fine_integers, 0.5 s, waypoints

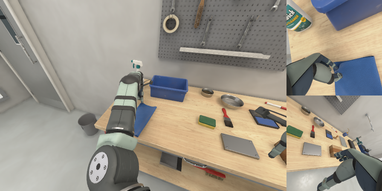R 530 56 266, 0 0 -100, 100 0 0, 81, tips 13 -10 103, 18 89 104, 3 90 105, -11 90 102. L 361 662 40, -12 -65 -75, -15 -74 66, 6, tips 13 -26 105, 13 -52 105, 5 -37 63, -8 -34 55. Camera 92 82 584, 35 72 -60, 90 -43 0
52958,5608,26638,-22210,-22217,49,8060,1251,-1033,10330,1776,8897,10428,330,8962,10529,-1056,8988,10218,36085,66238,3953,24113,-2360,-831,580,1251,-2613,10483,1286,-5211,10544,534,-3695,6268,-832,-3395,5522

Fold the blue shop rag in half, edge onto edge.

52939,5641,26640,-22199,-22222,60,8060,1251,-1033,10330,1776,8897,10428,329,8961,10529,-1056,8988,10219,36173,66620,6124,26240,-4511,-965,2540,1245,-1311,10465,1269,-6559,10537,533,-3689,6271,-833,-3353,5473
